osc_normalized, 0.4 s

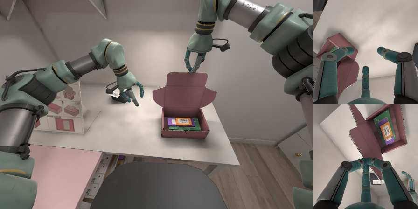R 596 -143 312, 14 0 -99, -50 86 -7, 0, tips 0 -4 146, 5 4 146, -5 4 146. L 534 133 170, 0 -26 -97, 17 95 -25, 63, tips 0 40 147, 34 -20 147, -34 -20 147. Base. Camera 111 4 519, 74 3 -67, 5 -100 0

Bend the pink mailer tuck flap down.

[-0.138, -0.002, -0.017, 0.000, 0.000, 0.000, 0.46, 0.000, 0.000, 0.000, 0.000, 0.000, 0.000, 0.000, 0.000, 0.000, -0.002, 0.001, 0.001, 0.000, 0.000, 0.000, 0.10, 0.000, 0.000, 0.000, 0.000, 0.000, 0.000, 0.000, 0.000, 0.000, 0.000, 0.000, 0.000]
